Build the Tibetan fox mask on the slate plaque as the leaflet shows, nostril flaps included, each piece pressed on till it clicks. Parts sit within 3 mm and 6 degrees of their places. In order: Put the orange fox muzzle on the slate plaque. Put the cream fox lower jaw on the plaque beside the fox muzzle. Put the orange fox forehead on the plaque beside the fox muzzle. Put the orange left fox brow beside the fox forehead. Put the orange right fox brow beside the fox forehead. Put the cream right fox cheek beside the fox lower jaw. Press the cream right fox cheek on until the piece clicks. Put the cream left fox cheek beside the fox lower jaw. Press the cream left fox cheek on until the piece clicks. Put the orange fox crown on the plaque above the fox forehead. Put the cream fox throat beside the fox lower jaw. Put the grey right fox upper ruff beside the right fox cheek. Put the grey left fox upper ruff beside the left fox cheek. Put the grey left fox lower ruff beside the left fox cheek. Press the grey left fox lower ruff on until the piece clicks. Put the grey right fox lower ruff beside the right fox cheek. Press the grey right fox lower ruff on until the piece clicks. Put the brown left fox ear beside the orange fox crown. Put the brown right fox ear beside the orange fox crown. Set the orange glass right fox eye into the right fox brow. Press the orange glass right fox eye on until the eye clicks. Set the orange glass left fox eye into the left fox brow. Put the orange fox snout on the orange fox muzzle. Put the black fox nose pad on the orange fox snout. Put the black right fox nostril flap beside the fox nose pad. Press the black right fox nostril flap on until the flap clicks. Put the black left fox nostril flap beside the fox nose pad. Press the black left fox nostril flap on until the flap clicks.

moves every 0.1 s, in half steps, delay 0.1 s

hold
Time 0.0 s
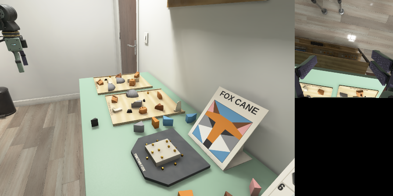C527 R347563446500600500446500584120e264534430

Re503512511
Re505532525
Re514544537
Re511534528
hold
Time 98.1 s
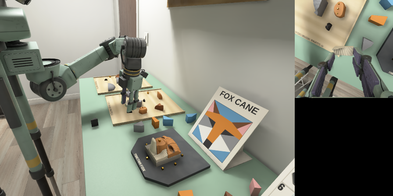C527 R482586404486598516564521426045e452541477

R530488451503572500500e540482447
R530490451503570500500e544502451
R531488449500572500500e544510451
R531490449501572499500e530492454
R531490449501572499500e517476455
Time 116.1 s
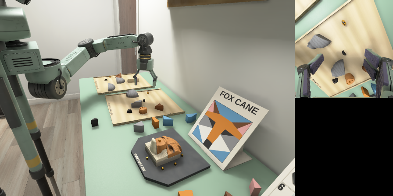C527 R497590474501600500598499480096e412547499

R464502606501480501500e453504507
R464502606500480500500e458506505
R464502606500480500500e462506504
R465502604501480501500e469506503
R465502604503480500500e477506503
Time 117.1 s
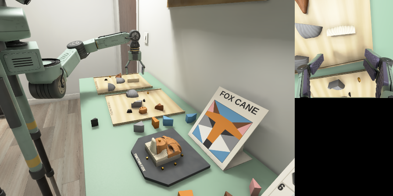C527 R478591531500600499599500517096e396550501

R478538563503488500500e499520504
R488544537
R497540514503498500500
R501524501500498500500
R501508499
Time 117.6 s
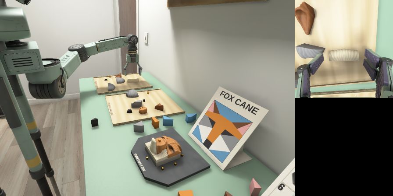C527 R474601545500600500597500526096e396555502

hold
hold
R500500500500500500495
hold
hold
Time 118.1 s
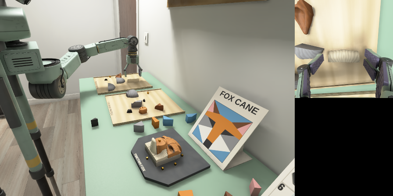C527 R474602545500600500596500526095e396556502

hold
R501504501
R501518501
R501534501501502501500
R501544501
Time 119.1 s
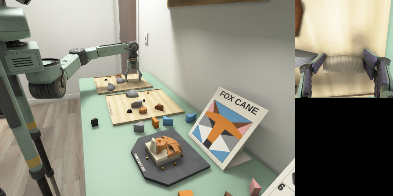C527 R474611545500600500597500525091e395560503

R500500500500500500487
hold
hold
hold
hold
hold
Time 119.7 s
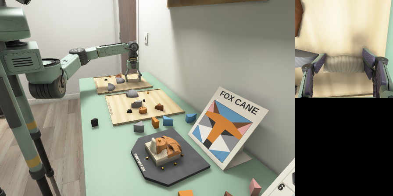C527 R474611545500600500597500525087e395560503

hold
hold
R500476500
R500450497
R501432490501498499500
R504434479500494500500e501464493
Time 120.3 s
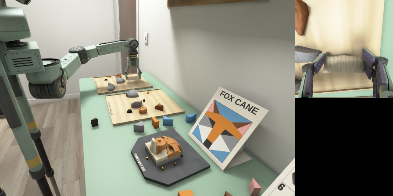C527 R474603544500600501597500526086e395557503

R506444452500486500500e490464493
R510458425500480500500e483472494
R512474404500476500500e479482496
R515484395497472500500e484486496
R515492393497472500500e490486496
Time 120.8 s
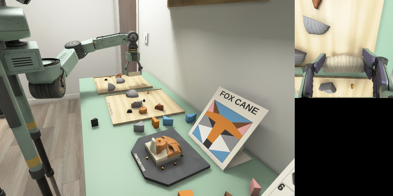C527 R477593524500600502590499544086e391550501

R515492390497472500500e496484496
R515492390497472500500e501482496
R516492388497470500500e509480494
R515492390497470500500e513478493
R516492388497470500500e518476493
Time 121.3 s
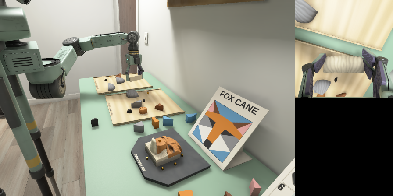C527 R481591498500600501577499564086e391545500

R515492390497472500500e526474492
R515492390497472500500e531470489
R515492390499472499500e537468486
R518490390499470499500e547486493
R516492391497472500500e555500496
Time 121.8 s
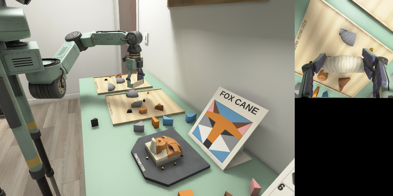C527 R484588469500600501558499582086e398537497

R516492391497472500500e561494491
R515492390499472501500e571500489
R515490393500472500500e574500486
R516492391499472499500e581508482
R516492391499472499500e578500476
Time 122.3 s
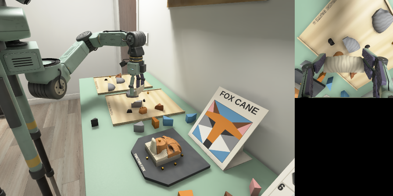C527 R489586437500600501532499595086e419537493

R515492390497470500500e588506469
R515492390497470500500e585494461
R515492393499472499500e584496454
R516490391500472500500e585496447
R515492393499472499500e585504441
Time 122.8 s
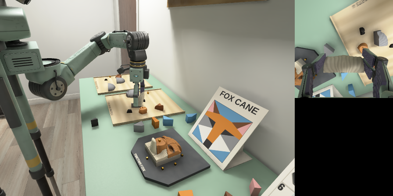C527 R493584408500600500506500600086e442536482

R515492390499472499500e584504434
R515492393499472499500e575496428
R516490391499470499500e575502423
R516492391499470499500e567498417
R516494391499472499500e557492413
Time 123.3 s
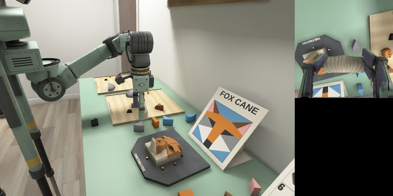C527 R496582382500600500482500598086e459536466

R515496393499472499500e557506410
R513502394499472499500e552512410
R513518411499476499500e536508425
R510534434499482499500e524508445
R506550463e516518479
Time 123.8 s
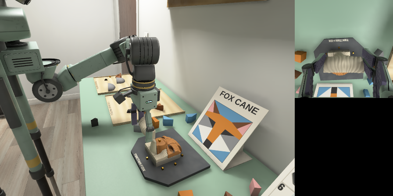C527 R500584356500600501459499591086e473536442

R503564486e511526497
R500560500e508528509
R500548503e506522509
R500524500500498500500
hold
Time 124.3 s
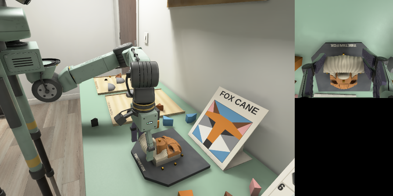C527 R500598352500600500456500590086e477542440

hold
hold
R499514501
R500530500
R501538501
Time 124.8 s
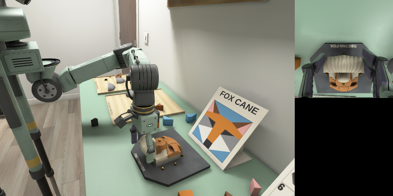C527 R500600352500600500456500590086e477543440

R501536501
R501524501
R501512501497500500500
R501506501
R500506500500500500500
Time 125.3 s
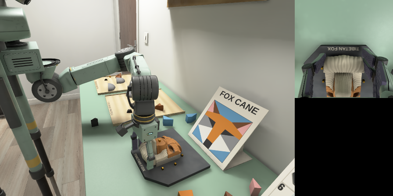C527 R501607353500600499456501590086e478547441

R501506499
hold
R500504500
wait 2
R500506500
R500510500
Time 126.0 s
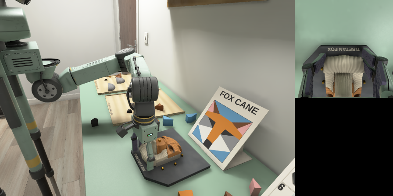C527 R501608352500600499456501590086e478548441

R500510500
R500508500e499496501
hold
hold
hold
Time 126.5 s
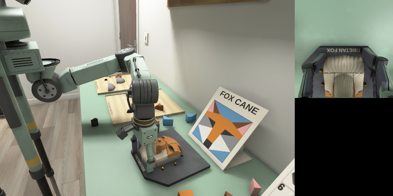C527 R501609352500600499456501590086e478548440

R500502503
R500500503500500500514
R500500503500500500506
hold
hold
R500494497
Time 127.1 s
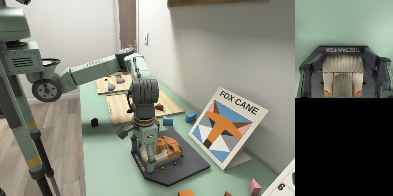C527 R501609353500600499456501590092e478548441

R501476499
R500452500
R499428507500498500500
R498412516500494500500e482456507
R497406528500490500500e474450517
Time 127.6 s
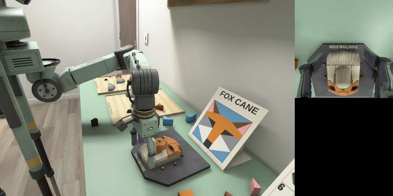C527 R500600353500600499455501590092e477544441

R494414542500488500474
R493436552500484500500
R493462561501480501500
R490486578501476501500
R488504593501470501500e453496577
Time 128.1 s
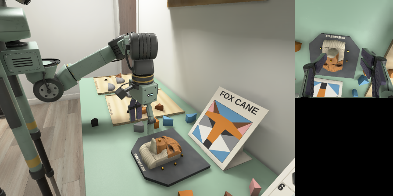C527 R499581365501600499444501583079e469535449

R485510605500466500500e441498586
R485510607501466501500e437502584
R485512605501468501500e436506577
R487512606501466501500e430508574
R485512607501466501500e426510570
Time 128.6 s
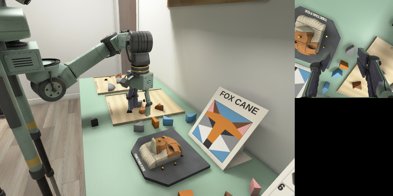C527 R495582391501600499423501563066e454535471

R485510605501466501500e425510563
R485510605501466501500e425512557
R485512605501466501500e422514552
R487512606501468501500e421512545
R487512603501468501500
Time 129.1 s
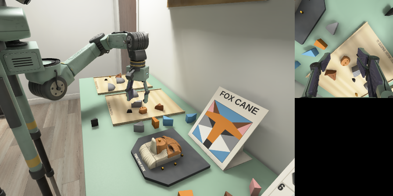C527 R491585420500600499407501536066e433538488

R487514603501468501500
R485520602501468501500
R488530588500472500500
R490540566500478500500
R494542537503488500500e476514510
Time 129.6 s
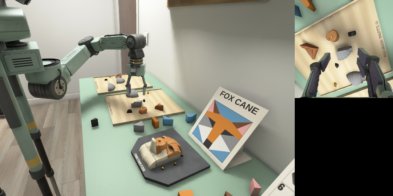C527 R488591447500600499400500508066e414544497

R498538516e489508506
R501522501
R500508500500500500500
hold
R500500500
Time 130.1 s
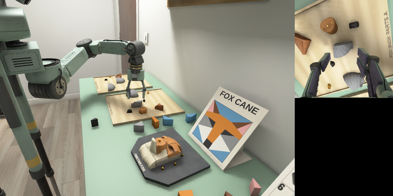C527 R487598452500600500400500502067e411547499

R501504499
R500520497
R501538496500502500500
R503548497
R501546499
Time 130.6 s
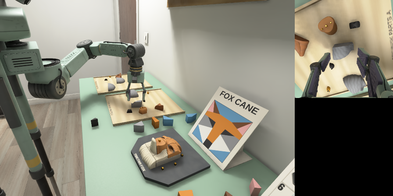C527 R487604451500600500400500503066e412550500

R499528499
R500512500
hold
hold
R499498501500500500482
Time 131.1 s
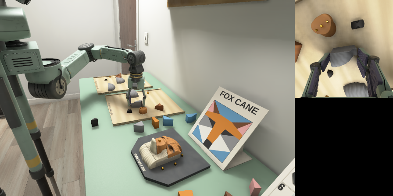C527 R488609451500600500400500503067e412552500

hold
R500500500
hold
hold
hold
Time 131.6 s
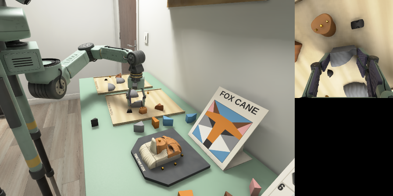C527 R487609451500600500400500503062e412552500

hold
hold
hold
hold
R500476497500502500500
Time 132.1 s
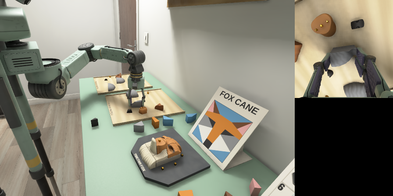C527 R487609451500600500400500503057e412552500

R503450494500504500500e501472493
R507430484500512500500e513462487
R510426470500522500500e527466485
R520440449500540500500e548474481
R527462431500554500500
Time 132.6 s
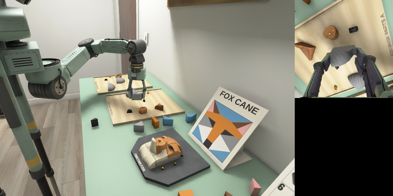C527 R489594446500600500401500515057e414546498

R536478417500564500500
R537484413500566500500
R537488410500568500500
R535488410500570500500e585502455
R537488410499570499500e580498450
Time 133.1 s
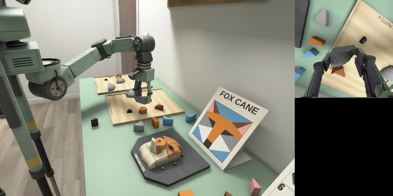C527 R499589424500600500428499569057e436545490

R537486410499570499500
R536486411500570500500
R535488410500570500500
R536488408499570499500
R537486407499570499500e564502425
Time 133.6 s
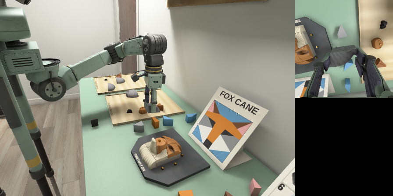C527 R509585397499600500492500600057e461547470

R537486407499572499500e559498420
R537488410499572499500e551494418
R536488411499570499500e537476418
R537486407499570499500e535476413
R539486408500570497500e535492410
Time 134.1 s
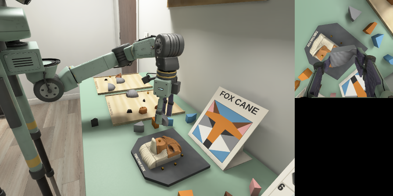C527 R519581372499600500554501584057e474543447

R539492411500570497500e535504407
R536512411499570499500e530512408
R536532414499566499500
R527552434500550497500
R520562455500536497500
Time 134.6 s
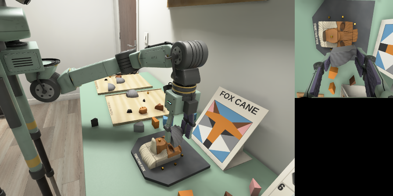C527 R527585351499600501591501542057e481546427

R511558477499520499500
R504546493
R501524501
R500508503
hold
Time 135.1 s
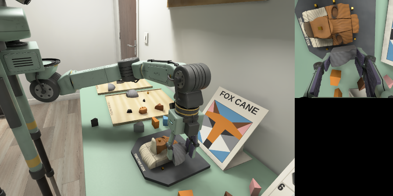C527 R530596347500600500595500531057e483554422

hold
R499514499500502500500e499500504
R497530500
R497536500
R499532501
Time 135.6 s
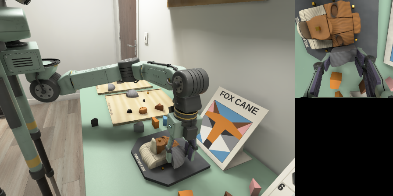C527 R529601347500600500595500530057e484555424

R500522503
R500512503
R500508503
R499506501
R500506500
